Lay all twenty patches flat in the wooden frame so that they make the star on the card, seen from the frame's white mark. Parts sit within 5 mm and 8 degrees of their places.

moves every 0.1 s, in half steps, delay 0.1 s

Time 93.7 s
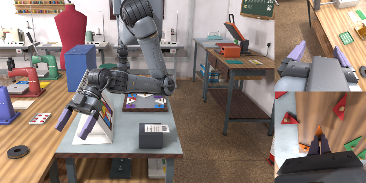C520 R474652722500600501594500534011e467507723 L447606427461564434414500551094e530598525

R550500390497490500500
R551500391500490500500
R550500390500490500500
R550502390500488500500
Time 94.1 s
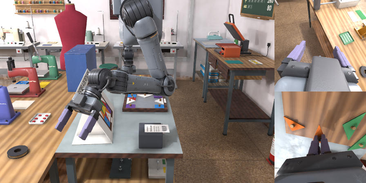C520 R485652697500600501591499541011e468512723 L447606427461564434414500551094e530598525

R551504391500488500500
R549506393500490500500
R545506397500490500500
R542508405500492500500
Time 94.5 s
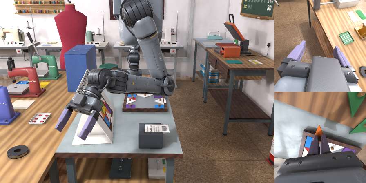C520 R496653673501600501587499549011e472526724 L447606427461564434414500551094e530598525

R536508423500494500500
R526508445498494501500
R513504470
R505502488
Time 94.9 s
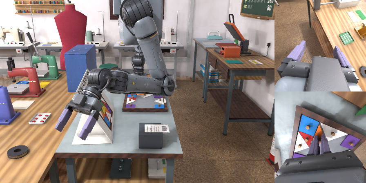C520 R503655657500600500585500553011e479543721 L447606427461564434414500551094e530598525

hold
hold
hold
R500510503
R501520504
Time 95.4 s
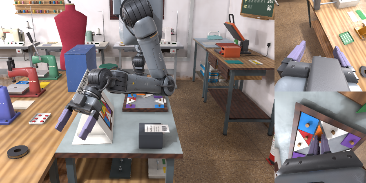C520 R504655656500600500585500553011e480545720 L447606427461564434414500551094e530598525

R501524502
R500524503502500499500
R497518505
R495512507
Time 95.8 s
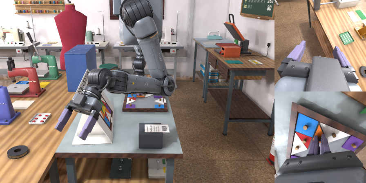C520 R504660657500600500585499553011e481547719 L447606427461564434414500551094e530598525

hold
R500502503500500500519
hold
hold
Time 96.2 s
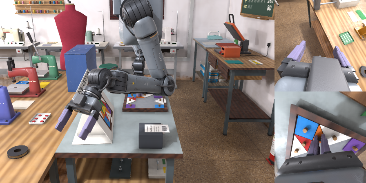C520 R503662658501600500585499553011e480547719 L447606427461564434414500551094e530598525

hold
hold
hold
hold
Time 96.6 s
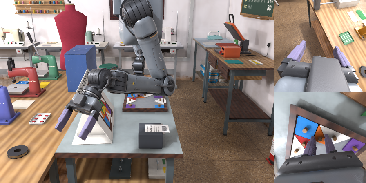C520 R503662658501600501585499553030e480547719 L447606427461564434414500551094e530598525

hold
R500488500
R498478501
R498472513
R495472528
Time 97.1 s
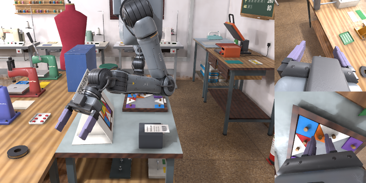C520 R503658659501600501585499553030e480546720 L447606427461564434414500551094e530598525

R491478559
R486486590
R483492611
R482496619
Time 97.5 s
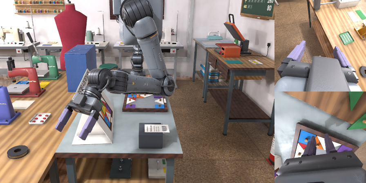C520 R501654674501600501585499553030e475533723 L447606427461564434414500551094e530598525

R481498621
R481498621
R482500622
R482500622
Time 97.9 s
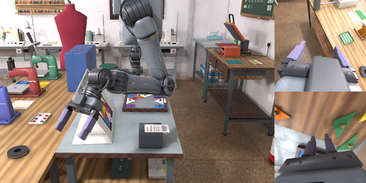C520 R497654701501600500585499553030e470518724 L447606427461564434414500551094e530598525

R482500622
R481500621
R481498621
R481500621
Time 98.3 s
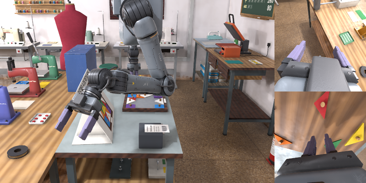C520 R493654729501600500585499553030e468513723 L447606427461564434414500551094e530598525

R481504621
R482508619
R484510615
R485512607
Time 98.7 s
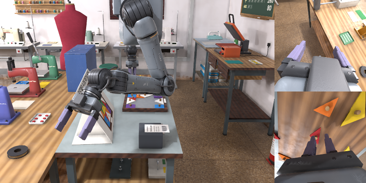C520 R489655756501600500585499553030e469517724 L447606427461564434414500551094e530598525

R486512584501500502500
R489512560
R495508534500500500500
R499504514
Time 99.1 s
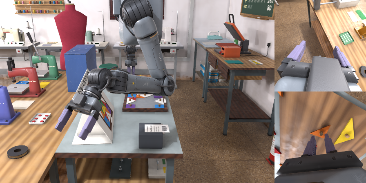C520 R486658772500600500585500553030e473528724 L447606427461564434414500551094e530598525

R500500506
hold
hold
R498510501
R498520501
